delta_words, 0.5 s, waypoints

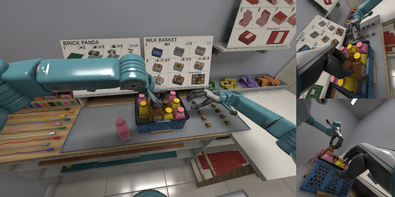R 228 380 359, -83 55 -10, -56 -82 14, 44, tips 15 17 124, 21 76 126, 4 76 125. L 39 318 294, -1 100 3, -65 1 -76, 21, tips 16 -28 124, 21 -66 125, 4 -62 125. Camera 515, 0 69 72, 100 0 0

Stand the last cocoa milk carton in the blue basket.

R right 0t500500500i500500500m500500500 L left 2 down 18 close 14t502473490i499520493m501509496
